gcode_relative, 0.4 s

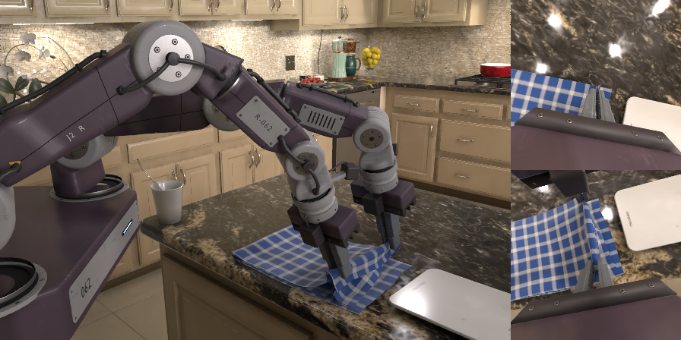R 535 99 56, 30 30 -90, 71 -71 0, 12. L 655 217 54, 24 25 -94, 71 -71 0, 5. Camera 409 -694 480, -3 96 -28, 100 2 -3

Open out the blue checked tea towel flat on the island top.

T1 G91 G1 X0.4 Y0.5 Z1.8 A0.0 B0.0 C0.0 S6.4
T2 G91 G1 X-0.5 Y0.5 Z2.0 A0.0 B0.0 C0.0 S6.5
